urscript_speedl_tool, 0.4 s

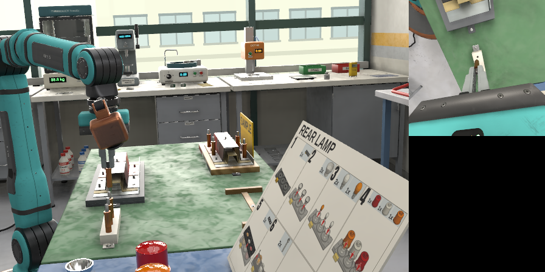R -237 302 1138, 0 100 1, 99 0 11, 7. Camera 442, -1 21 98, 100 4 0

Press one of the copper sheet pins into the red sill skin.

speedl(in_tool([0.116, -0.016, -0.053, 0.00, 0.00, 0.00]), a=5)
rq_move(255)
